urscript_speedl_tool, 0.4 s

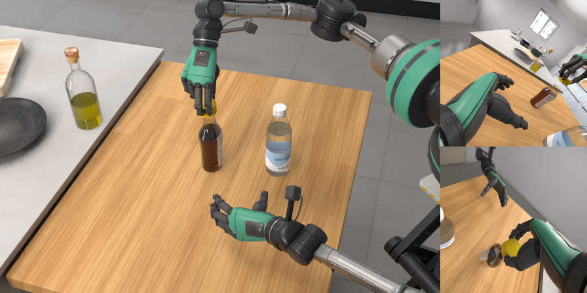R -65 817 1073, -1 100 0, -25 0 -97, 39, tips 15 18 124, 24 70 126, 7 74 125, -10 43 56, -22 42 51. L 4 911 850, -10 34 94, 99 -1 11, 92, tips 15 7 125, 21 -100 126, 4 -100 125, -13 -101 122, -28 -101 104. Camera 1028, -3 66 75, 100 5 0

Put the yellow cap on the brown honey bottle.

speedl(in_tool([0.001, -0.002, 0.030, 0.00, 0.00, -0.02]), a=5) # right
rq_move(189) # right
set_thumb([0.000, -0.012, 0.002]) # right
set_index([0.000, 0.007, 0.001]) # right
set_middle([-0.002, 0.005, 0.002]) # right
set_ring([0.000, 0.000, 0.000]) # right
set_little([0.000, 0.000, 0.000]) # right
speedl(in_tool([0.000, 0.000, 0.000, 0.00, 0.00, 0.00]), a=5) # left
rq_move(11) # left
set_thumb([0.000, 0.000, 0.000]) # left
set_index([0.000, 0.000, 0.000]) # left
set_middle([0.000, 0.000, 0.000]) # left
set_ring([0.000, 0.000, 0.000]) # left
set_little([0.000, 0.000, 0.000]) # left
